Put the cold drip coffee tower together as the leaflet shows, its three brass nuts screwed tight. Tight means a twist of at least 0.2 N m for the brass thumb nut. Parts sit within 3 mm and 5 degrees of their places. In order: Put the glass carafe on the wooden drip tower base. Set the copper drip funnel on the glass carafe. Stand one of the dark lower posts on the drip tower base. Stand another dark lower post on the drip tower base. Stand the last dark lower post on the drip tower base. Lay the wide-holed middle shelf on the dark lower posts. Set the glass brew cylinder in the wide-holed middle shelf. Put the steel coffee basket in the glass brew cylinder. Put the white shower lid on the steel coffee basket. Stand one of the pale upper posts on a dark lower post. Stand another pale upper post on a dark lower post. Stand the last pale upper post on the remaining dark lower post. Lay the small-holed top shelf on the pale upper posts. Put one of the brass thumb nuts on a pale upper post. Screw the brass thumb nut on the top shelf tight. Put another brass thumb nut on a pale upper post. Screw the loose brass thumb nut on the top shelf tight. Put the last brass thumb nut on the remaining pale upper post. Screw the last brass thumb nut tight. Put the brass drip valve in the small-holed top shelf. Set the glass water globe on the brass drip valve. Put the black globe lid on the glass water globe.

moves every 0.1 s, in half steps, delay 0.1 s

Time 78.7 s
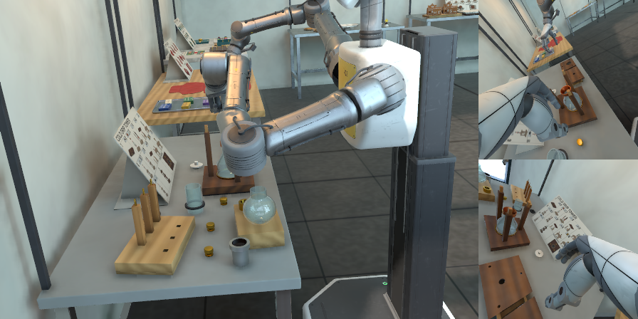C520 R481610763501600499418500443079t511504634i526599636m507598636r489543571e580535756 L483604621511599507522504403020t514475634i516423635m507453580r489456571e500592515

R504600565503548503500 L499502374497494503500
R501600562503542503500 L504502373497492503500
R498598557501538501500 L506502373496492501500
R496598554501532501500 L509502373496494501500
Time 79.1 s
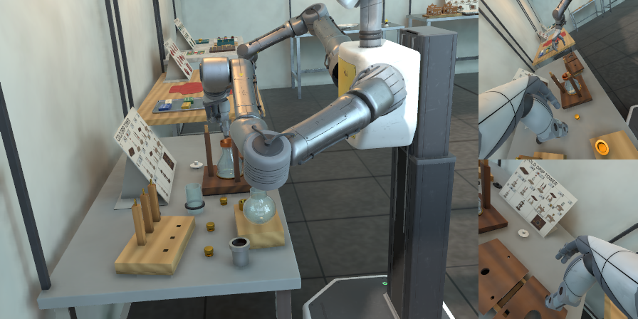C520 R481632778501600499403500475079t511504634i526599636m507598636r489543571e580545760 L483604595508599506528504404020t514475634i516423635m507453580r489456571e513591492

R494596549504526502500e494594517 L511500372496494501500
R495586535504516502500 L513500372496492501500
R497572523 L515500373497492503500
R500558511503502503500 L518500373497492503500
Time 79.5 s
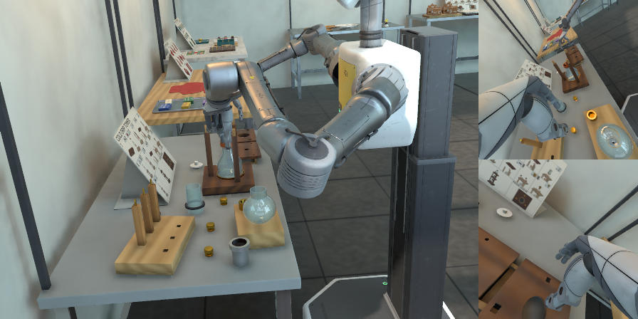C520 R480653789501600499400501494079t511504634i526599636m507598636r489543571e580566764 L484604568506600504533502406020t514475634i516423635m507453580r489456571e532588473

R500542503 L520498373497492500500e602472445
R500522500 L522496375497492500500
L522496375496494501500
L523496373496494501500
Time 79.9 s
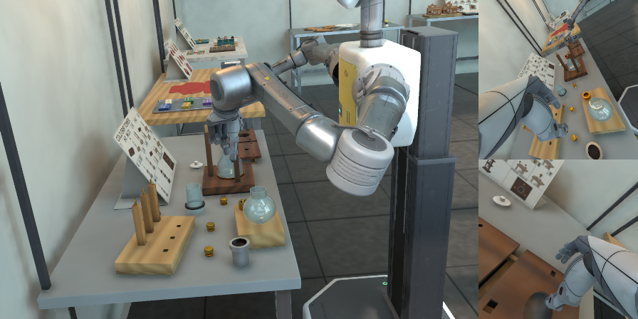C520 R480663790500600500400500495079t511504634i526599636m507598636r489543571e579575765 L488603541504600504538502408020t514475634i516423635m507453580r489456571e556581460

L523496373496494501500
L525494375497494500500
L526492373497494500500e572474492
L526492376496494501500
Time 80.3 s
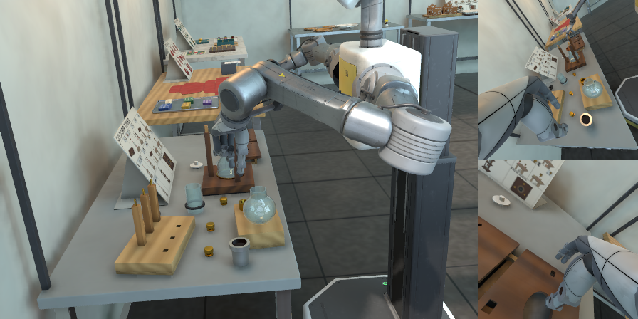C520 R480663790500600500400500495079t511504634i526599636m507598636r489543571e578575765 L493602515502600502542502409020t514475634i516423635m507453580r489456571e577570454

L526494379496494501500
L524496392
L521498406497496500500
L518500426
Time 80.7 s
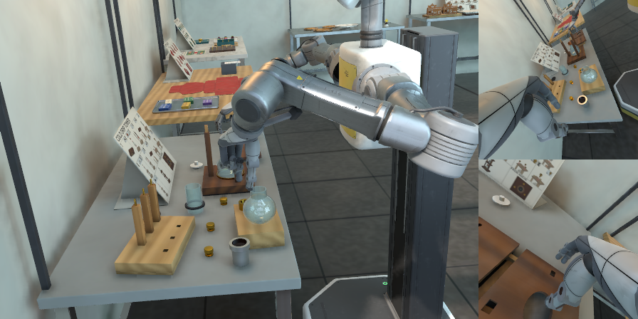C520 R480663790500600500400500495079t511504634i526599636m507598636r489543571e579575765 L497601490500600502546502411020t514475634i516423635m507453580r489456571e589574453

L514500442
L508500468
hold
hold
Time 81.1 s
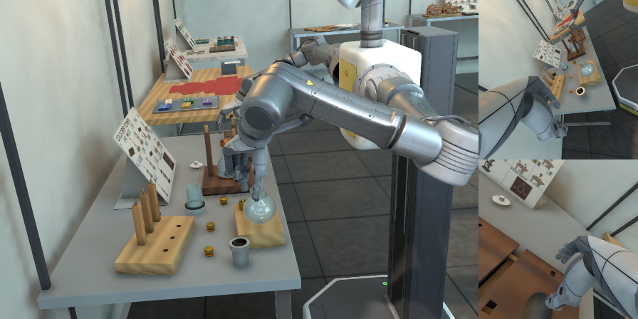C520 R480663790500600500400500495079t511504634i526599636m507598636r489543571e578575765 L500601478499600501547501412020t514475634i516423635m507453580r489456571e591577453

hold
hold
hold
R501496499 L503502500
hold
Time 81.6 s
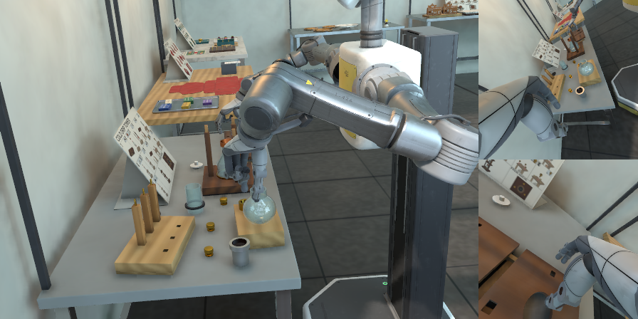C520 R480663790500600500400500495079t511504634i526599636m507598636r489543571e578575765 L500601478500600500547500412020t514475634i516423635m507453580r489456571e591577453

hold
hold
R503518500
R501536501
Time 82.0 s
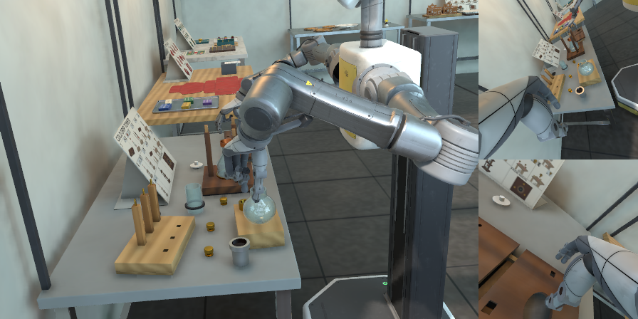C520 R480663790500600500400500495079t511504634i526599636m507598636r489543571e578575765 L500601478500600500547500412020t514475634i516423635m507453580r489456571e591577453

R500538500
R501526499
R501512499
hold
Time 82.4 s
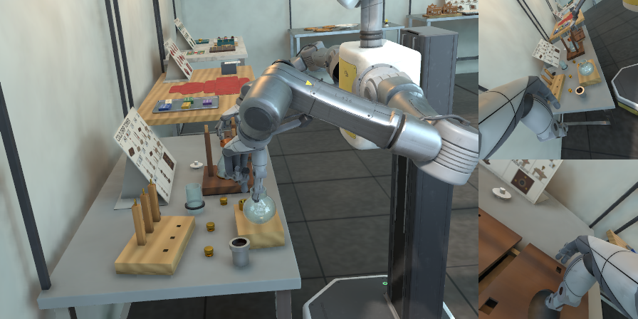C520 R480670790500600500400500495079t511504634i526599636m507598636r489543571e578581764 L500601478500600500547500412020t514475634i516423635m507453580r489456571e591577453

hold
R503498500
Rt500502500i500499500m500498500
R503500500t501505500i500496500m500495500
R501504501
Rt501505500i500496500m500495500
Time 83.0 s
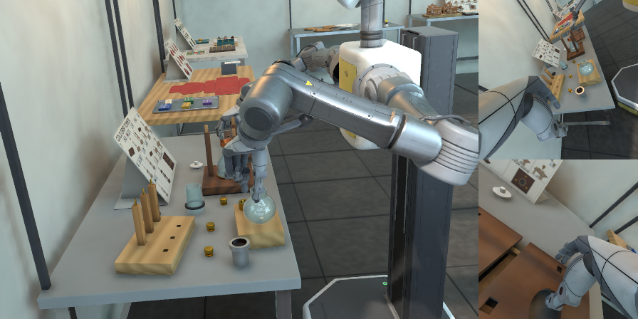C520 R480671790500600500400500495076t511505634i526598636m507596636r489543571e578582764 L500601478500600500547500412020t514475634i516423635m507453580r489456571e591577453

Rt501504500i500496500m500495500
Rt501504500i500496500m500495500
Rt501504500i500496500m500495500
Rt501504500i500496500m500499500
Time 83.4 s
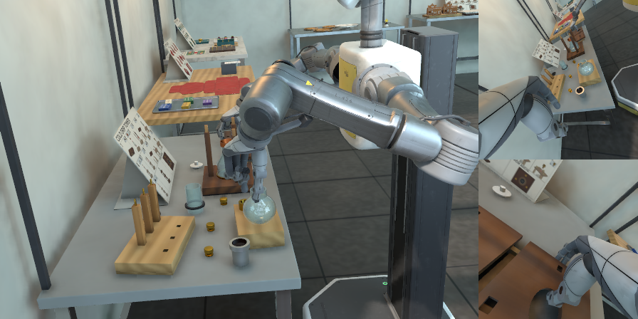C520 R480671791500600500400500495064t512511634i526592636m507590636r489543571e577582764 L500601478500600500547500412020t514475634i516423635m507453580r489456571e591577453

Rt500499500i500495500
Rt500499500i500495500
Rt501513499i499495499m500493498r500500499
Rt502528496i499489499m499487497r500500497
Rt503539492i498484498m499482496
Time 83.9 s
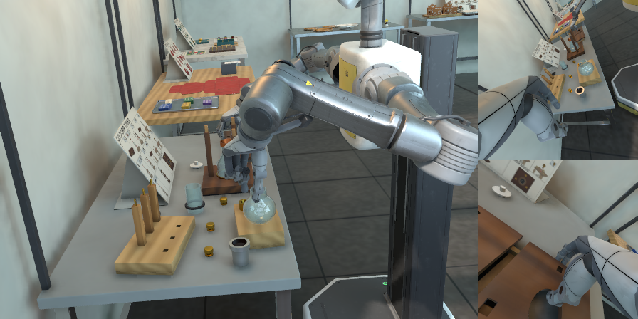C520 R480671791500600500400500495060t512512634i526588635m507588635r489543571e577582764 L500601478500600500547500412020t514475634i516423635m507453580r489456571e591577453

R501494499t503537492r500500497
R501488499t503537491i498481497m500481495r500500497
R501482499t503537491r500500497
R501474499t503537491r500500497
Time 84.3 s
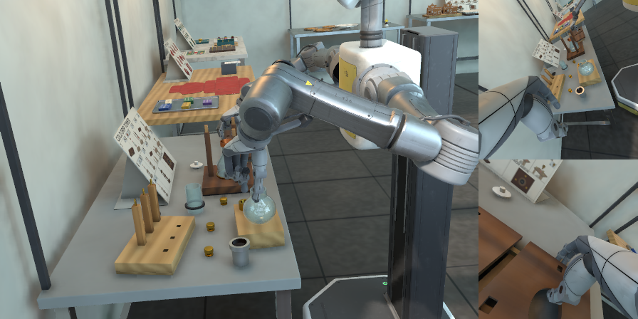C520 R480670791500600500400500495058t513514634i525588635m507588635r489543567e578582764 L500601478500600500547500412020t514475634i516423635m507453580r489456571e591577453

R501466499t503537491r500501497
R503462500t503537491r500501497
R503464500t503537491r500501497
R501472499t503537491r500501498
